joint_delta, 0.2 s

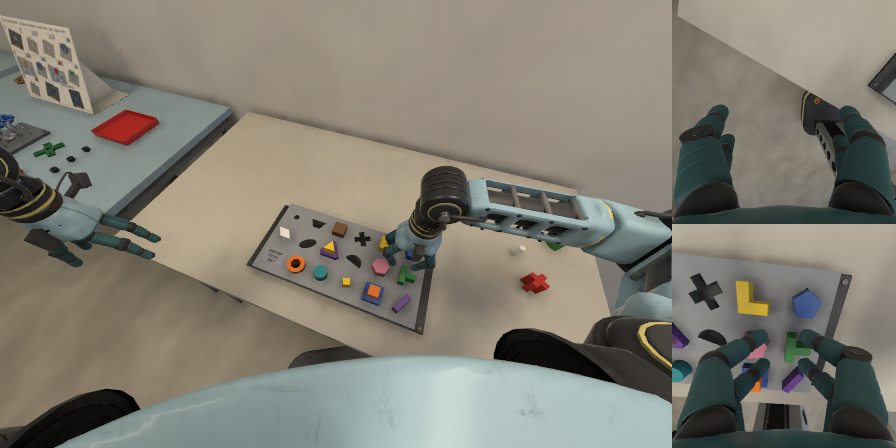R joints 58 66 -71 138 -107 92 2, 325 -196 80, 1 1 -100, -38 -92 -1, 32, tips 19 -24 131, 19 24 131, -19 24 131, -19 -24 131. L joints 87 91 -83 118 -88 94 -63, 378 399 164, 0 0 -100, 0 -100 0, 112, tips 19 66 131, 19 -66 131, -19 -66 131, -19 66 131. Torso joints 729. Base. Camera 123 -7 561, 55 -7 -83, -13 -99 0

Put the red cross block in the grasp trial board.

R477680529512546426447501t500500500i500500501m500500500r500500500 L500500500500499500500500 B500500500
